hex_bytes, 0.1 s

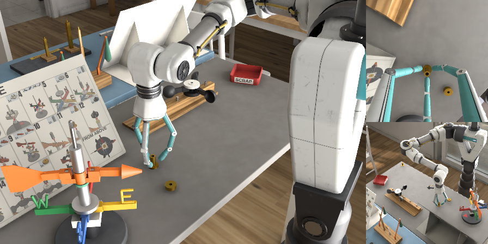R -83 695 867, 0 100 0, 73 0 -69, 31, tips 0 -22 200, 19 11 199, -19 11 199. Base. Camera 1462, 0 55 83, 100 0 0

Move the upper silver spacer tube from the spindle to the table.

8007FE7B4800800800D1C800800800800800800800800800800800800
